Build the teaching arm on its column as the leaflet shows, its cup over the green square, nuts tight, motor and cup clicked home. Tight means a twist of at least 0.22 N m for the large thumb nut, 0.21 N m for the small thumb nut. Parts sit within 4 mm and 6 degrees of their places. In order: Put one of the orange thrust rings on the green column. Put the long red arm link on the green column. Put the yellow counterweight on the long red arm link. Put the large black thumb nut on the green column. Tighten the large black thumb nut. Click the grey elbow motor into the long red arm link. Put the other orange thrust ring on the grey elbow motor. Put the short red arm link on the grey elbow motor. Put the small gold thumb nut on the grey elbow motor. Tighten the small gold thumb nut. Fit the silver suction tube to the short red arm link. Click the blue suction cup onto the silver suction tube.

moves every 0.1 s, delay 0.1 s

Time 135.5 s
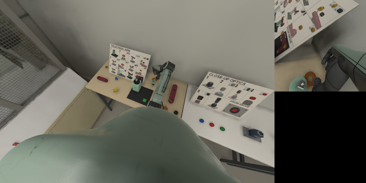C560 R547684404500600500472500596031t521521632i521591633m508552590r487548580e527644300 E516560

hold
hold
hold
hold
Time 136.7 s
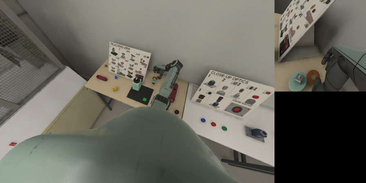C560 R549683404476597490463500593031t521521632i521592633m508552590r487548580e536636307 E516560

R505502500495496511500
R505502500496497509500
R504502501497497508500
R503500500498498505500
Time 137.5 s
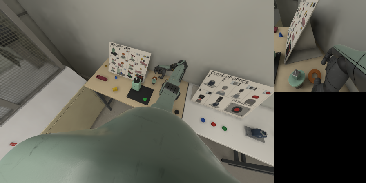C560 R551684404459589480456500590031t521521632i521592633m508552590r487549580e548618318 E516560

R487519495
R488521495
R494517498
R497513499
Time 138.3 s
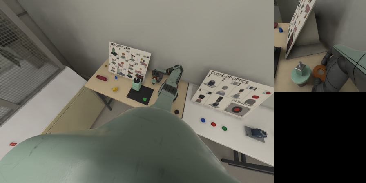C560 R547695402459589480456500590031t521521632i521592633m508552590r487549580e545621317 E516560

hold
Rt501502497i501498497
Rt501505497i501495497
hold
Ri500496499
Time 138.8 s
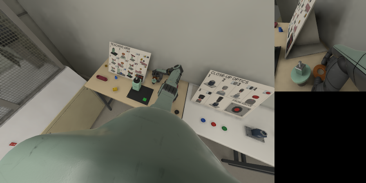C560 R547695402459589480456500590027t522524629i522588630m508552590r487549580e546621317 E516560

Rt499500501
Rt500505500i501493498m500500497r500500497
Rt500511498i502488496m500499496r500500496
Rt501513497i502487495
Rt501515495i502485495m500500496r500500497
Rm500500496r500500497
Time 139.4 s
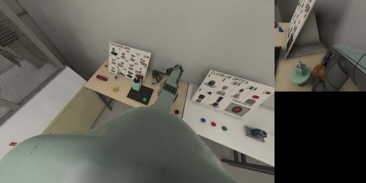C560 R547695402459589480456500590026t522524630i522587630m508552586r487549576e546621318 E516560

Rm500500496r500500497
Rm500500496r500500497
Rm500500496r500501497
R500499500
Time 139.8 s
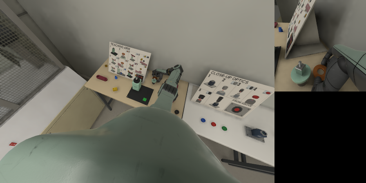C560 R547695402459589480456500590026t522524630i522587631m508552581r487549573e546621318 E516560

R499489500500501500500m500501497r500501497
R498478500
R496473498500502500500
R494472497500504501500m500501498r500502498
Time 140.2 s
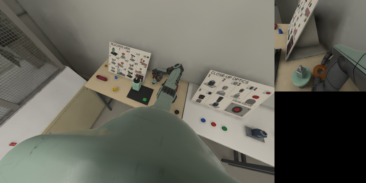C560 R546691402459589481457500590027t522524630i522587631m508553577r487550569e544625315 E516560

R493473496500505501500
R490472495499505500500
R485471493499505500500
R482470492500506501500
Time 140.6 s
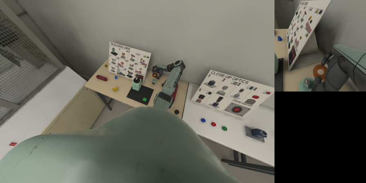C560 R543678401458589484464500593027t522524630i522587631m508554576r487552567e539633309 E516560

R478470490500507501500
R473470488499507501500
R468471486499507501500
R465473485500507501500
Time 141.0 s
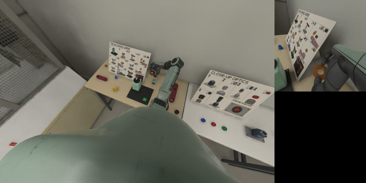C560 R533665396457589488474500597027t522524630i522587631m508554575r487552567e532642302 E516560

R462477483500507501500
R461480483499507501500
R467485486499506501500
R476490490499504501500
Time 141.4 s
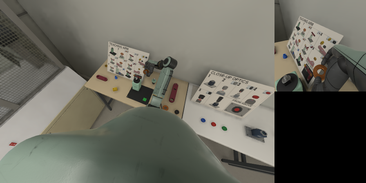C560 R517654389455589494486500599027t522524630i522587631m508554575r487552567e523649295 E516560

R487495494499502501500
hold
R500499500
hold
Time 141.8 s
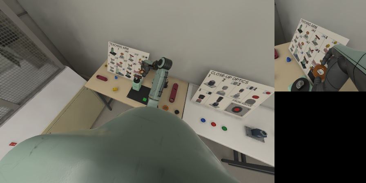C560 R510651386455589495490500600027t522524630i522587631m508554575r487552567e520651293 E516560

hold
R500500500 B493500500
B481500500
B472500500
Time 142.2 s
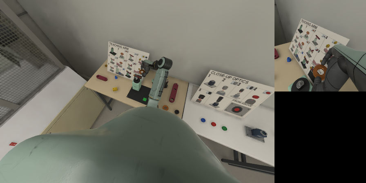C560 R510651386454589495490501599027t522524630i522587631m508554575r487552567e520651292 E516560

B471500500
B479500500
hold
R501503506500500500500
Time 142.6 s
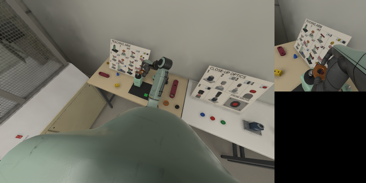C560 R510650387455589496490500599027t522524630i522587631m508554575r487552567e521651295 E516560

R501503505
hold
hold
hold
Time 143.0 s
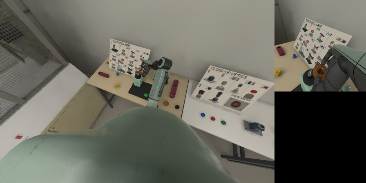C560 R510652386455589495490500599027t522524630i522587631m508554575r487552567e520651292 E516560

hold
hold
hold
hold
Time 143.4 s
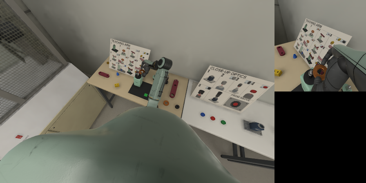C560 R510651386455589496490500600027t522524630i522587631m508554575r487552567e520651292 E516560

R491499497
R483501497
R481504498501500499500
R484506498
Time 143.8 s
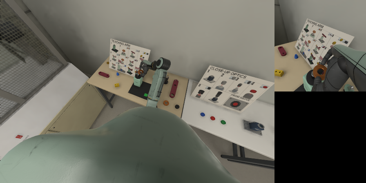C560 R506652386455589496490500600027t522524630i522587631m508554575r487552567e518652292 E516560

R491509498
R497511499
R500508500
hold
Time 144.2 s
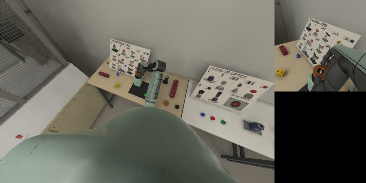C560 R502655385455589496490499599027t522524630i522587631m508554575r487552567e515654289 E516560

hold
hold
R500501500
R500503500
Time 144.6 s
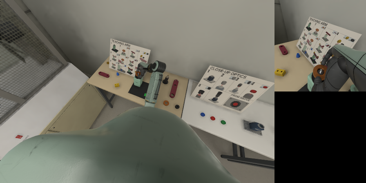C560 R502656385455589496490499599027t522524630i522587631m508554575r487552567e515654288 E516560

R500504500
R500504500
R500505500
R500505500
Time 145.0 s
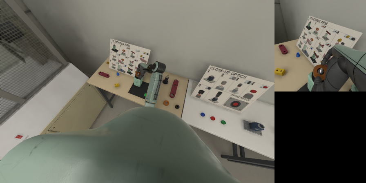C560 R502658385455589496490499599027t522524630i522587631m508554575r487552567e515654287 E516560

R500504500
R500504499
R500504499
R500505500
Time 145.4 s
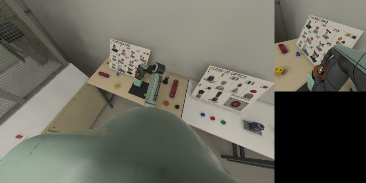C560 R502661385455589496490499599027t522524630i522587631m508554575r487552567e515655286 E516560

R500505500
R500504500
R500503500
hold
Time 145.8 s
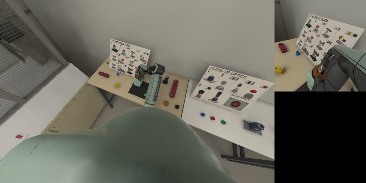C560 R502663386455589496490499599027t522524630i522587631m508554575r487552567e514655286 E516560

hold
R500501500t500508498i501492498
Rt499500500i500499500
Rt500499500i500501500
hold
Rt500498500i500502500
Rt500498500i500502500
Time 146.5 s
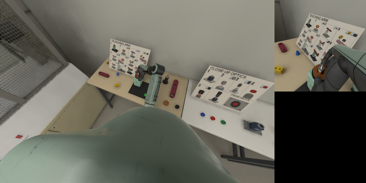C560 R502663386455589496490499599029t522523630i522589631m508554575r487552567e514655285 E516560

Rt499497502i499503501
Ri499502502m500500501r500499501
R501495500t499500501m500499507r500498506
R504486500
R506479500t500501499i500500499m500500507r500499506
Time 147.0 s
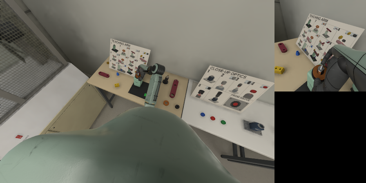C560 R502661385455589496490499599032t521521631i521591633m508553579r487550571e515655286 E516560

R507477501m500500507r500499506
R507478501m500500506r500499506
R506481501m500500505
R504488500
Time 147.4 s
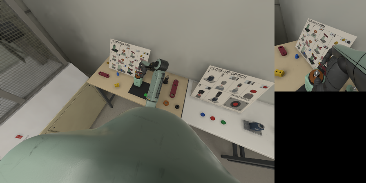C560 R505652386455589497490499599031t522521630i521591632m508553588r487549578e517653290 E516560

R502495500m500500501r500500501
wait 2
Ri500500501
Rt500498504i499503506
Rt501489514i498514515
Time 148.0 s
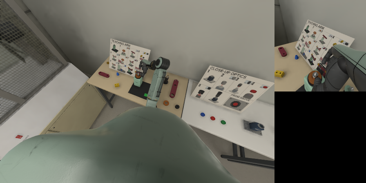C560 R506650386455589496490499599032t521521631i521592632m508553589r487549580e518652292 E516560

Rt501477517i498526516
Rt499472512i500524510
Rt498478504i500518501
Rt499489500i501508499
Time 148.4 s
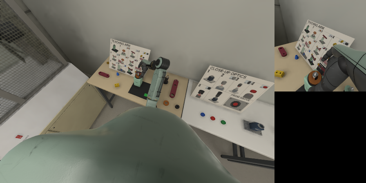C560 R506650386455589496490499599072t521495648i519620650m508553589r487549580e518652292 E516560

Rt499496499
Rt499498499
R501500500500501501500t499505501i500498501
R506502498501504504500t499509501i499495501
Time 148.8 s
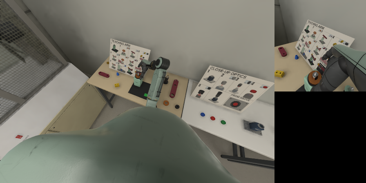C560 R506650386455589496490499600082t520488647i520625648m508553589r487549580e518652292 E516560

R512504496501508506500t500512501i500492501
R518506495502511509500t500512500i500491501
R521508494502513511500t500511500i500490500
R522508494502514511500t500511500i500490500
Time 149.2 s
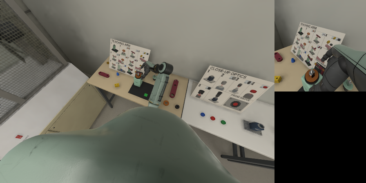C560 R512651384446584505504496600062t520502649i520615650m508553589r487549580e519654286 E516560

R522508494503514511500i500490500
R522509494503514511500t500506500i500490500
R522509493502514511500t500504500i500494500
R522509493502514511500i500495500
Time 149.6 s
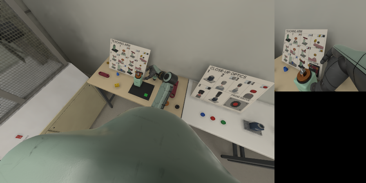C560 R521655382435573521526495597046t520512649i520602650m508553589r487549580e519658275 E516560

R522509493502514511500t500499500i500499500
R523510493502514511500t500505500i500493500m500500499r500500499
R523510493502515510500t500501500i500499500m500499500r500499500
R522509493502516506500t500504500i500496500r500499500
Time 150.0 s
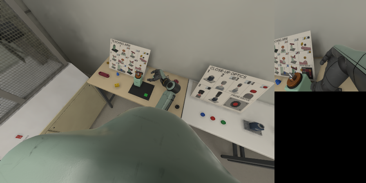C560 R531658380430560538546499589041t520515649i520597650m508553589r487549579e516661266 E516560

R521508493501517502500t499500500i500501500m500500501r500500501
R521508493500518500500
R521508493500519500500t500499500
R522508493500519500500
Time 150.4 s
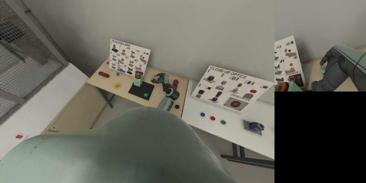C560 R542662378440557556568500573039t519516649i520597650m508552590r487548580e511663257 E516560

R522508493500518499500
R522509494500518499500
R522508494500519500500
R522508494499519500500
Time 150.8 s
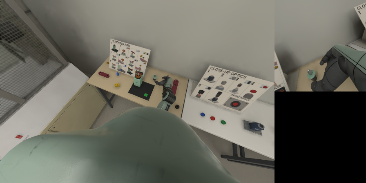C560 R552665375458557571586500552040t520515649i520597650m508553590r487548580e506664250 E516560

R521508494499518499500
R521509495499518499500
R521508496498519500500
R521507496495518500500
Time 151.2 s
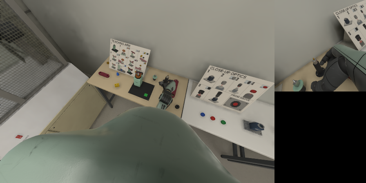C560 R563669373478558579597501526040t520515649i520597650m508553590r487548580e504664247 E516560

R522507496492516500500
R522506497490516500500
R522506497490516500500
R521506497490516501500
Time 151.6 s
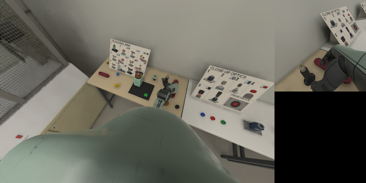C560 R573672371497566575600503501040t520515649i520597650m508553590r487548580e506664251 E516560

R521506497489516501500
R520505498489515500500
R520505498489515500500
R519506498490516501500
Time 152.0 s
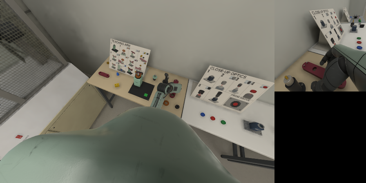C560 R584676368513577563597502477040t520515649i520597650m508553590r487548580e510662261 E516560

R517507499491514501500
R512511499493509501500
R507514499496505500500
R503509500
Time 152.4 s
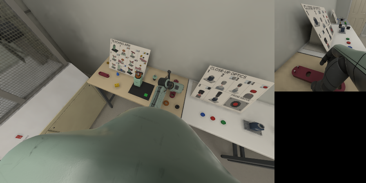C560 R590681367521583551592501461040t520515649i520597650m508553590r487548580e515660271 E516560

hold
hold
R502509505
R504519510
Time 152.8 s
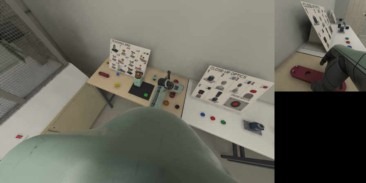C560 R591682368522584550592500460040t520515649i520597650m508553590r487548580e515660272 E516560

R505521511
R504517510
R502510506
R500503501
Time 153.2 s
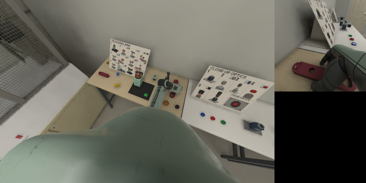C560 R593691372522584550592500460040t520515649i520597650m508553590r487548580e516659275 E516560

hold
Rt500502500i500498500
Rt500505500i500495500
hold
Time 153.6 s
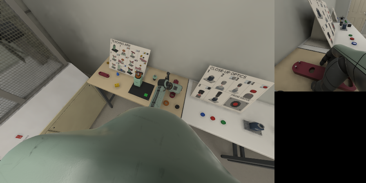C560 R593691372522584550592500460039t520516649i520596650m508553590r487548580e516659275 E516560

Rt500504500i500495500
Rt500504500i500495500
Ri500495500
Rt500504500i500495500
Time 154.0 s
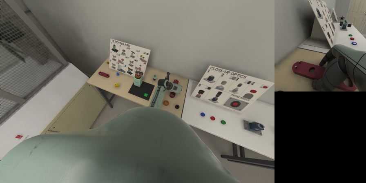C560 R593691372522584550592500460030t520521649i520590650m508553590r487548580e516659275 E516560

Rt500504500i500495500
Rt500504500i500501500
Rt500505499i500494499m500500499r500500499
Rt501517496i502483496m500500496r500500497
Rt502527493i504471492r500500496
Rt503529492i505470491m500500496
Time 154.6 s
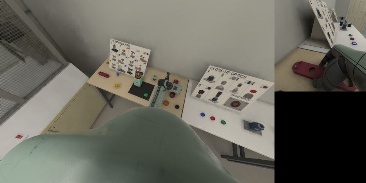C560 R593691372522584550592500460025t520525648i520587650m508553587r487548578e516659275 E516560

Rt503530492i505469491m500500496r500500496
Rm500500496
Rm500500496r500500497
Ri504470491m500500496r500501497
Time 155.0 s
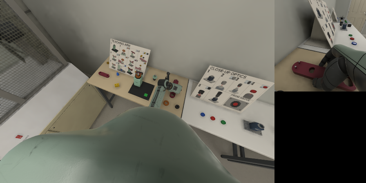C560 R593691372522584550592500460025t520525648i520586650m508553582r487549574e516659275 E516560

R500498500
R500488500m500500497r500501497
R499476500500499500500m500501497r500501497
R496468500500493501500
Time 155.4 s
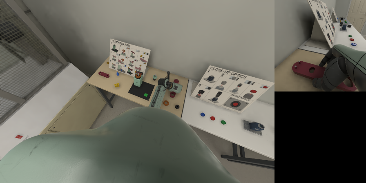C560 R593687372522584550592500460025t520525648i520586650m508553578r487550570e516659275 E516560

R493465501499488501500
R491461500499485500500m500501499r499501498
R489459501500482500500
R483461502500482500500
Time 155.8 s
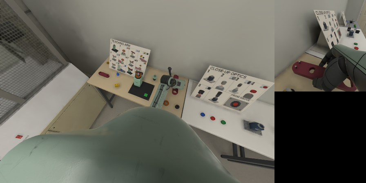C560 R589671372512584553598500478025t520525648i520586650m508554576r486551568e517659274 E516560

R477463503501482500500
R473469504501482500500
R471476504500482500500
R470482504500482501500
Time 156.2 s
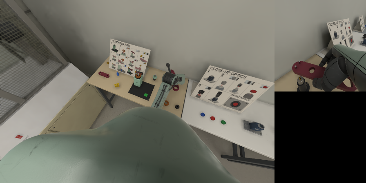C560 R578656374497584554600500506026t520525648i520586650m508555576r486551567e517659274 E516560

R470485504500482501500
R469486505500482500500
R466488505500482500500
R463489505500482501500
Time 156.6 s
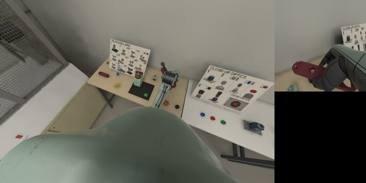C560 R564650376483584551595499532026t520525648i520586650m508555576r486551567e517659274 E516560

R461489506500482501500
R460489507500482501500
R460490506500482501500
R462491506500482501500
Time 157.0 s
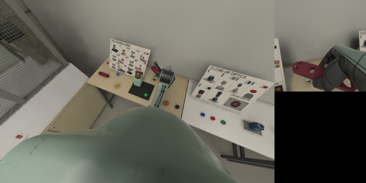C560 R546645378470584544582500557026t520525648i520586650m508555576r486551567e516659275 E516560

R465491506500482501500
R468492506500482501500
R469494505500482501500
R468495505500483501500
